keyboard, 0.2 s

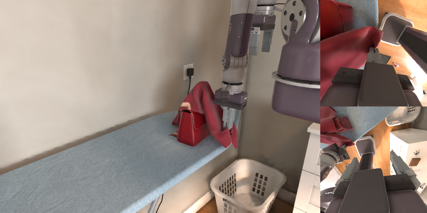R 368 132 939, 0 100 0, 71 0 71, 94. L 230 364 782, -1 100 0, 79 1 -62, 2. Camera 1311, 0 35 94, 100 1 0

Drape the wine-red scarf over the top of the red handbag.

L> f1 z38
